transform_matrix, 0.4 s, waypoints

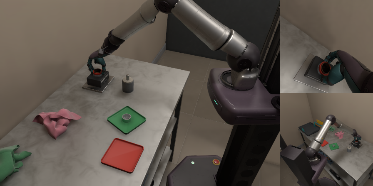R 650 -296 80, 0 0 -100, 90 -44 0, 45, tips 15 17 124, 24 77 125, 6 77 126, -10 41 66, -21 39 60. Base. Camera 482 784 766, -4 -79 -61, -100 4 2
matrix: 0.445 0.896 0.002 0.650 0.896 -0.445 0.003 -0.296 0.004 0.000 -1.000 0.080; gripper: 0.045; thumb: 0.015 0.017 0.124; index: 0.024 0.077 0.125; middle: 0.006 0.077 0.126; ring: -0.010 0.041 0.066; little: -0.021 0.039 0.060
base: 0.000 0.000 0.000

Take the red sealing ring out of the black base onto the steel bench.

matrix: 0.445 0.896 0.001 0.649 0.896 -0.445 0.003 -0.296 0.004 0.000 -1.000 0.080; gripper: 0.029; thumb: 0.015 0.022 0.123; index: 0.024 0.074 0.125; middle: 0.006 0.072 0.125; ring: -0.010 0.041 0.062; little: -0.020 0.039 0.056
